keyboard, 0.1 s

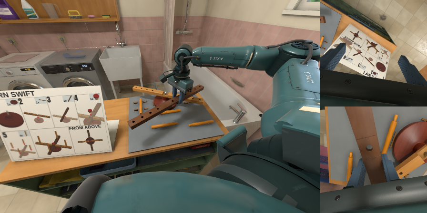R 87 341 415, 0 100 -1, -62 1 79, 33. L -351 4 93, 0 100 0, -87 0 -49, 110. Base. Head -29 43. Camera 495, 0 69 73, 100 0 0

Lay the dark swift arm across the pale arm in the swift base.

R> a5 r1 w22 q4 x11
